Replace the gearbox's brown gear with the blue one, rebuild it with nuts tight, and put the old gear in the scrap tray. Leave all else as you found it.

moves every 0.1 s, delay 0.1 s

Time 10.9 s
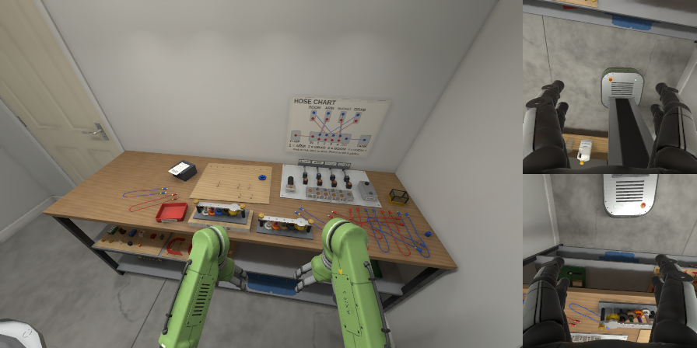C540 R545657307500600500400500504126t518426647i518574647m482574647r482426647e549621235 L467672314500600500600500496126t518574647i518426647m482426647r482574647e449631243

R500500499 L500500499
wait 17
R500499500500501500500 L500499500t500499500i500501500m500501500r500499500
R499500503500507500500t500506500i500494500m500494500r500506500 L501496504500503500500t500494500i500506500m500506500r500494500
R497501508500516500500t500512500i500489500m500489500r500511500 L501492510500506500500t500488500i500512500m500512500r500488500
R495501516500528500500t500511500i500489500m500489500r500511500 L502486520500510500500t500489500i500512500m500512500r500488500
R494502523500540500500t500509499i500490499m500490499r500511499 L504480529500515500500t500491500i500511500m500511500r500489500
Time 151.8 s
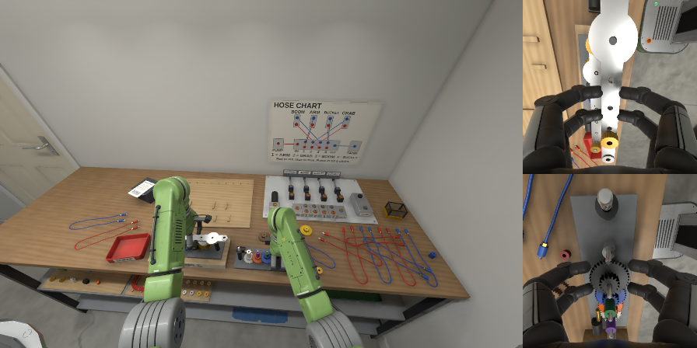C540 R516686342500600500493500400047t518469630i518531631m482532631r482468631e539638269 L435656345500600500497500400017t518518629i518484630m482484630r482517630e446620273

R499488499 Li493521487m494521487r493479488
R500478499 Li493521487m493521487r493479488
R501468501t501500501 Li493521487m493521487r493479488
R503471507500488496500 Li493521487m493521487r493479488
R505482514501470491500 Li493521487m493521487r493479488
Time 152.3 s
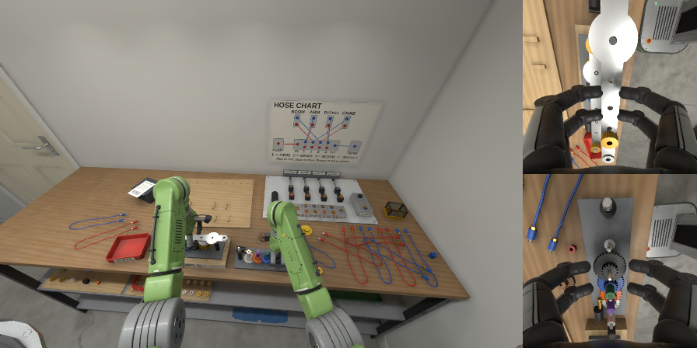C540 R515677342500600500493500400048t518468630i518532631m482532630r482468631e538634271 L435656345500600500497500400017t518518629i518484630m482484630r482517630e446620273

R506491520503458487500 Li493521487m493521487r493479488
R506497524505452486500 Li493521487m493521487r493479488
R507501525508450487500 Li493521487m493521487r493479488
R509502524511449489500 Li493521487m493521487r493479488
R509503522513449491500 Li493521487m493521487r493479488
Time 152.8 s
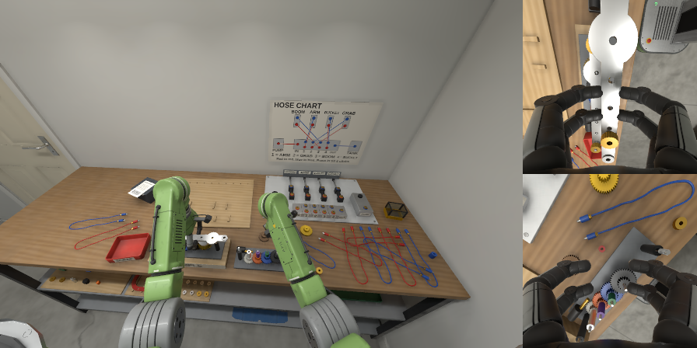C540 R519672354517598514564500423048t519469631i518532630m482532630r482468631e535629274 L435657345500600500497500400017t518518629i518484630m482484630r482517630e446620273

R509505520515450493500 Li493521487m493521487r493479488
R508515516512462496500 Li493521487m493521487r493479488
R506526511507480499500 Li493521487m493521487r493479488
R503527506504492500500 Li493521487m493521487r493479488
R500521502 Li493521487m493521487r493479488
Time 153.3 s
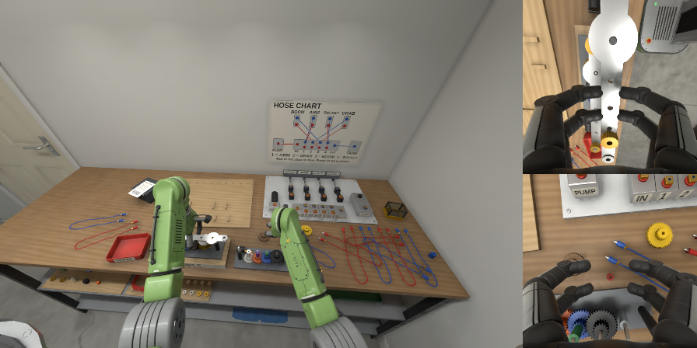C540 R522679365506591542599499487048t519469631i518532630m482532630r482468631e540636267 L435656345500600500497500400017t518518629i518484630m482484630r482517630e445620274

R500512499 Li493521487m493521487r493479488
Li493521487m493521487r493479488
Li493521487m493521487r493479488
Li493521487m493521487r493479488
R501500499i500499500m500499500r500501500 Li493521487m493521487r493479488
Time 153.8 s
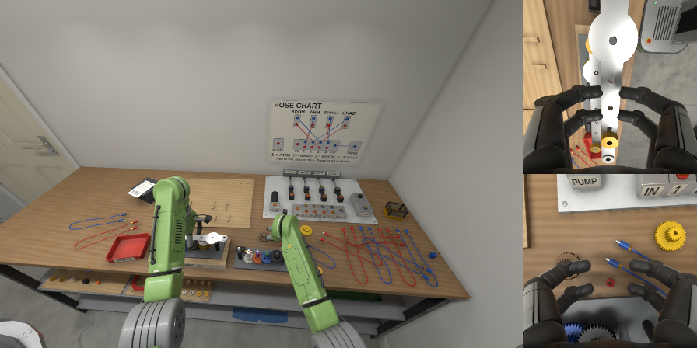C540 R523685366505590544599499489048t519469631i518532630m482532630r482468631e541638265 L435656345500600500497500400017t518518629i518484630m482484630r482517630e446620273

R501504500t500506500i500493500m500493500r500506500 Li493521487m493521487r493479488
R500510499t500511500i500488500m500488500r500512500 Li493521487m493521487r493479488
R500515499500500501500t500506500 Li493521487m493521487r493479488
R501518499t500503500i500495500m500495500r500505500 Li493521487m493521487r493479488
R501516498t500501500i500497500m500498500r500503500 Li493521487m493521487r493479488
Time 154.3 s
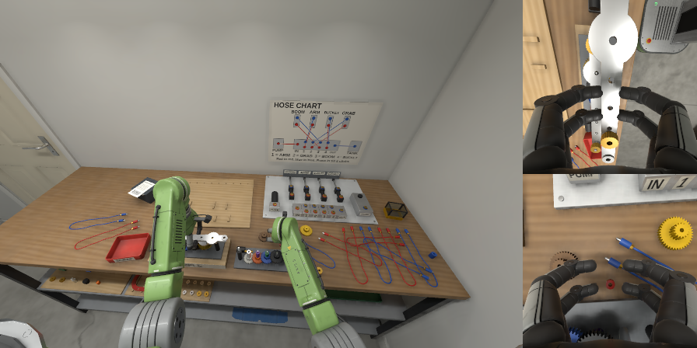C540 R523689366505590544599500489030t519477631i518523631m482523631r482477631e541639265 L435657345500600500497500400017t518518629i518484630m482484630r482517630e446620273

R501511498i500499500m500499500r500501500 Li493521487m493521487r493479488
R500505499t500503500 Li493521487m493521487r493479488
Rt500500499i500497499m500497499r500503499 Li493521487m493521487r493479488
Rt500503497i500493497m500493497r500507497 Li493521487m493521487r493479488
Rt500501499i500500501m500500501r500499500 Li493521487m493521487r493479488
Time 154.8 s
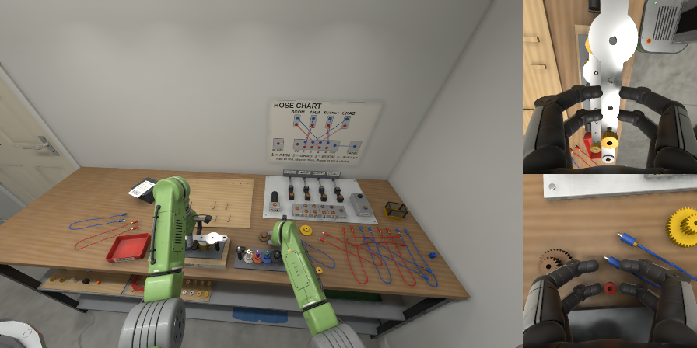C540 R523694366505590544599500489025t519479631i518520630m482520630r482480630e541640264 L435656345500600500497500400017t518518629i518484630m482484630r482517630e446621273

Rt500501501i500500501m500500501r500500501 Li493521487m493521487r493479488
R501499499t500504502i500497502m500497502r500503502 Li493521487m493521487r493479488
Rr500504501 Li493521487m493521487r493479488
Rt500505500i500495500m500496501r500504501 Li493521487m493521487r493479488
Rt500500499i500499500m500499500r500501500 Li493521487m493521487r493479488
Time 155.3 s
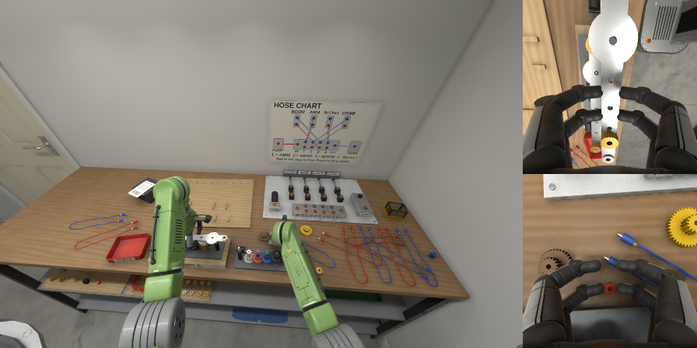C540 R523694366505590544599500489017t519483631i518515631m482515630r482485630e541640264 L435656345500600500497500400017t518518629i518484630m482484630r482517630e446620273

Rt500501498i500497498m500497498r500503498 Li493521487m493521487r493479488
Rt500503497i500495496m500494496r500506496 Li493521487m493521487r493479488
Rt500504498i500493496m500492496r500508496 Li493521487m493521487r493479488
Li493521487m493521487r493479488
Rt500503500i500496499m500492497r500508497 Li493521487m493521487r493479488
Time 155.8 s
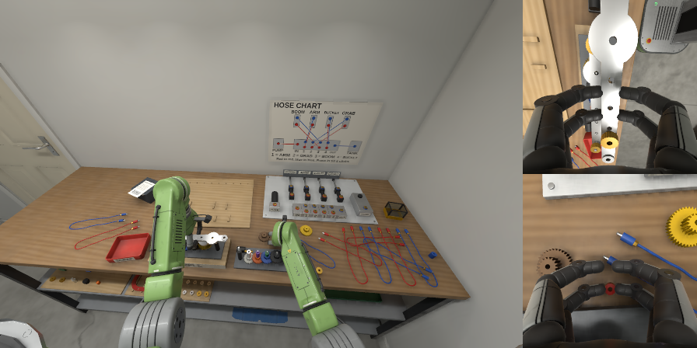C540 R523694366505590544599500489007t519487628i518509628m482514629r482486629e541640264 L435656345500600500497500400017t518518629i518484630m482484630r482517630e446620273

Li493521487m493521487r493479488
Ri500499500 Li493521487m493521487r493479488
Rt500497502i500507504m500499501r500500501 Li493521487m493521487r493479488
Rt500498502i500507504r500501501 Li493521487m493521487r493479488
Rr500501501 Li493521487m493521487r493479488
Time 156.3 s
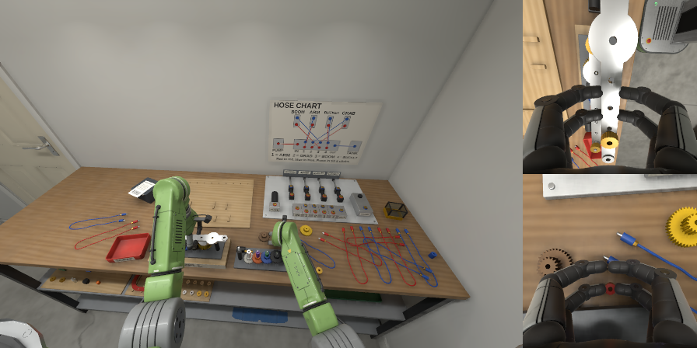C540 R523694366505590544599500489002t519489629i518507627m482514630r482487630e541640264 L435656345500600500497500400017t518518629i518484630m482484630r482517630e446620273

Li493521487m493521487r493479488
Rm500498500 Li493521487m493521487r493479488
R501497499m500497500r500502500 Li493521487m493521487r493479488
R501491499r500503500 Li493521487m493521487r493479488
R500480500 Li493521487m493521487r493479488
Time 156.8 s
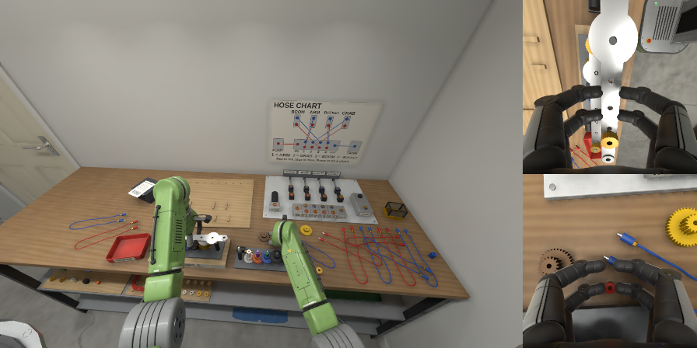C540 R523693366505590544599500489009t519487630i518512631m482514632r482486631e541640264 L435657345500600500497500400017t518518629i518484630m482484630r482517630e446620273

R500469499 Li493521487m493521487r493479488
R500462497m500496499r500504499 Li493521487m493521487r493479488
R500460495500501500500m500496498 Li493521487m493521487r493479488
R499467490500513500500r500504498 Li493521487m493521487r493479488
R498478484499530500500m500495498 Li493521487m493521487r493479488
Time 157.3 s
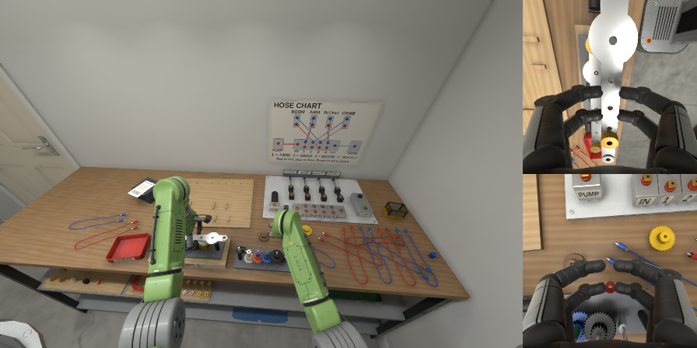C540 R523676364506590544599501486009t519487630i518512631m482514632r482486632e541637265 L435656345500600500497500400017t518518629i518484630m482484630r482517630e446620273

R496488479499543500500m500495497 Li493521487m493521487r493479488
R495495476499550500500r500504497 Li493521487m493521487r493479488
R495498473499552499500 Li493521487m493521487r493479488
R496498473500552499500m500495497r500505497 Li493521487m493521487r493479488
R496498474500551500500 Li493521487m493521487r493479488
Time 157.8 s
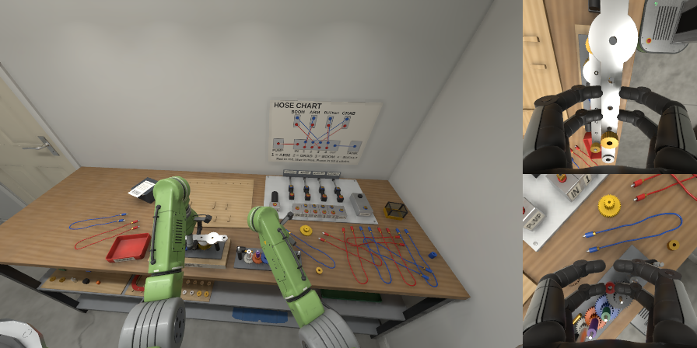C540 R521671352536590525556501417009t519488630i518512631m482513631r482486631e534632268 L435657345500600500497500400017t518518629i518484630m482484630r482517630e446620273

R497499475499549500500 Li493521487m493521487r493479488
R498501481499536500500m500495497 Li493521487m493521487r493479488
R499504489499521500500 Li493521487m493521487r493479488
R501504494499510500500r500506497 Li493521487m493521487r493479488
Li493521487m493521487r493479488
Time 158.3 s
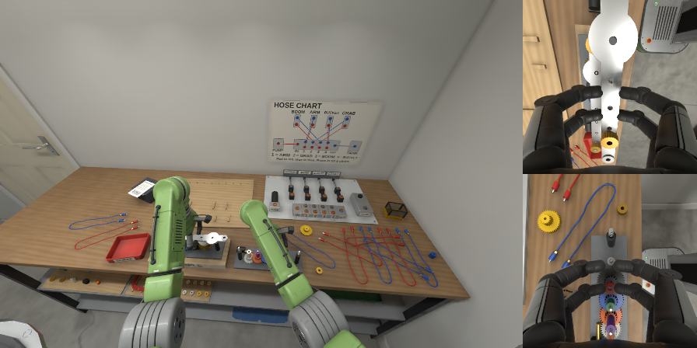C540 R520672342543590498494500400009t519488630i518512631m482513631r482486631e529626275 L435657345500600500497500400017t518518629i518484630m482484630r482517630e446620273

R501499498500501500500 Li493521487m493521487r493479488
Rm500494497 Li493521487m493521487r493479488
Li493521487m493521487r493479488
Li493521487m493521487r493479488
R500502499r500506497 Li493521487m493521487r493479488
R500505499r500507497 Li493521487m493521487r493479488
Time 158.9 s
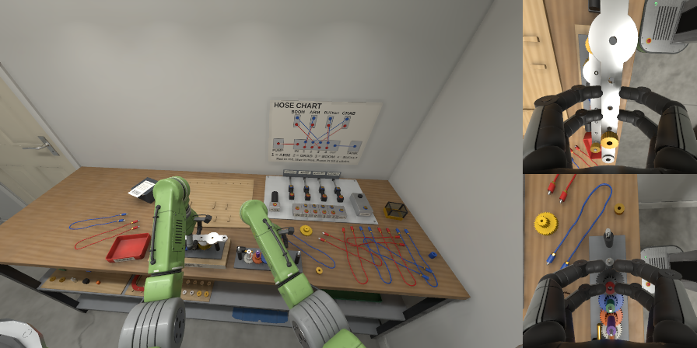C540 R520672341544590497492500400009t519488630i518512631m482513631r482487631e529625276 L435656345500600500497500400017t518518629i518484630m482484630r482517630e446620273

R501505499 Li493521487m493521487r493479488
R501504499 Li493521487m493521487r493479488
R501502499m500493497 Li493521487m493521487r493479488
Li493521487m493521487r493479488
R501500499 Li493521487m493521487r493479488
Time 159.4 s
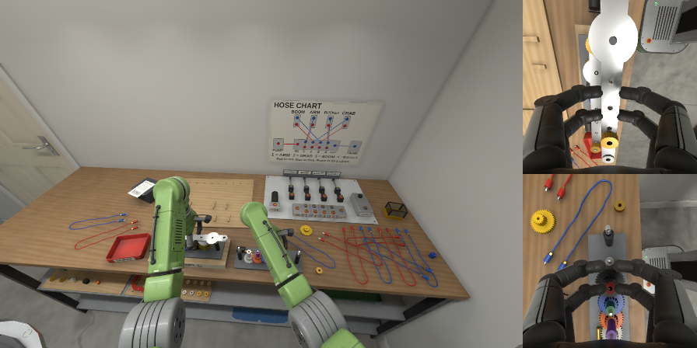C540 R520675341544590497492500400009t519488630i518512631m482513631r482487630e529627276 L435656345500600500497500400017t518518629i518484630m482484630r482517630e446620273

Li493521487m493521487r493479488
Li493521487m493521487r493479488
Li493521487m493521487r493479488
R500502499 Li493521487m493521487r493479488
R500506499 Li493521487m493521487r493479488
R501507499m500492497r500507498 Li493521487m493521487r493479488
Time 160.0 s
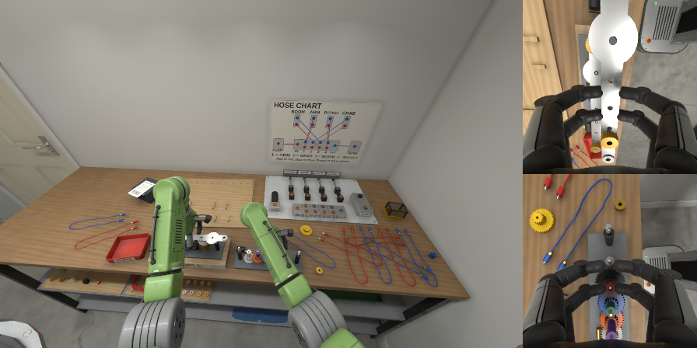C540 R520676341544590496492500400009t519488630i518512631m482513631r482487630e529627276 L435656345500600500497500400017t518518629i518484630m482484630r482517630e446620273

R501507498 Li493521487m493521487r493479488
R501504498r500508497 Li493521487m493521487r493479488
R501501499 Li493521487m493521487r493479488
Rm500492496 Li493521487m493521487r493479488
Li493521487m493521487r493479488
Rt500499500i500501500m500494496r500507496 Li493521487m493521487r493479488
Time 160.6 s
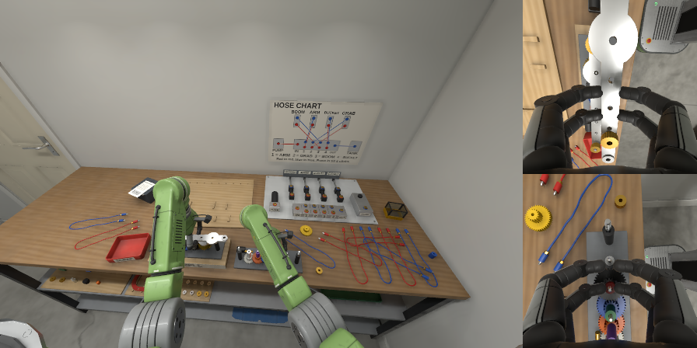C540 R520679342543590497492500400009t519488630i518512631m482513631r482487631e529629276 L435656345500600500497500400017t518518629i518484630m482484630r482517630e446620273

Rt500493500i500507500m500500496r500500497 Li493521487m493521487r493479488
Rt500487501i500512500m500507497r500493497 Li493521487m493521487r493479488
Rt500484500i500517500m500515497r500485498 Li493521487m493521487r493479488
Rt500487501i500514500m500518499r500481499 Li493521487m493521487r493479488
Rm500513502r500486502 Li493521487m493521487r493479488
Rr500493502 Li493521487m493521487r493479488
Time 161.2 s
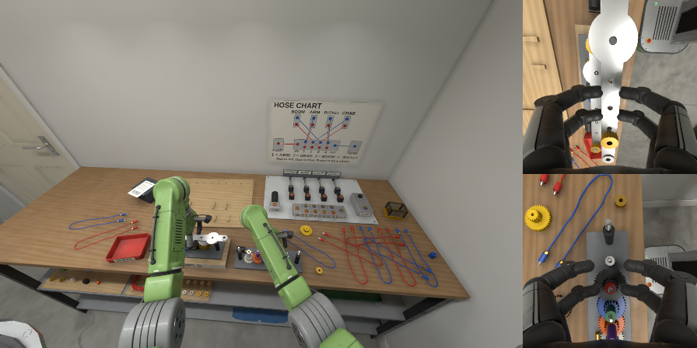C540 R520679341544590497492500400041t519471631i518528631m482525628r482475629e529629276 L435657345500600500497500400017t518518629i518484630m482484630r482517630e446620273

R501494499 Li493521487m493521487r493479488
R501486499t500500499m500501501 Li493521487m493521487r493479488
R501475499m500500501 Li493521487m493521487r493479488
R502465500 Li493521487m493521487r493479488
R510470509500509503500 Li493521487m493521487r493479488
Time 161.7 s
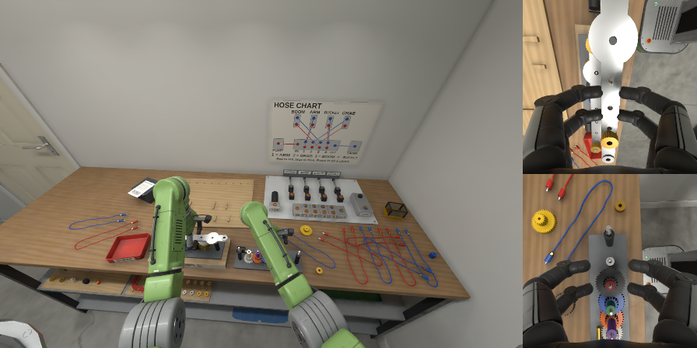C540 R520673341543590497492500400048t519468631i518532631m482532630r482468630e529626276 L435657345500600500497500400017t518518629i518484630m482484630r482517630e446620273

R521485521501522507500 Li493521487m493521487r493479488
R531500531503532510500 Li493521487m493521487r493479488
R536510537505537512500 Li493521487m493521487r493479488
R538513539507539512500 Li493521487m493521487r493479488
R539513538510539511500 Li493521487m493521487r493479488
